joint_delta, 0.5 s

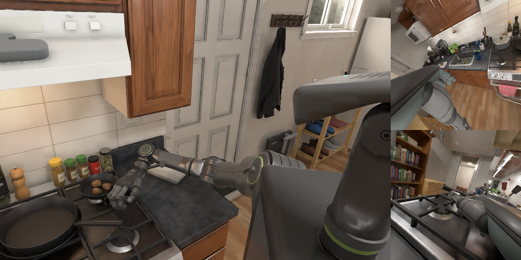R joints 18 52 61 114 -94 -71, 538 -507 951, -11 52 -84, 48 78 41, 0, tips 76 114 94, 27 96 125, 5 100 132, -16 94 126, -34 55 92. L joints 21 146 110 137 -58 21, 442 406 1521, 0 0 -100, -100 0 0, 114, tips 18 13 147, 25 -124 148, 5 -124 149, -15 -125 145, -33 -123 122. Torso joints 827. Camera 224 252 1700, 9 -89 -44, -99 -13 6

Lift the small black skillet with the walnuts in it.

R490508524503526476500t500500500i500500500m500500500r500498500l500500499 L501499500499499501500
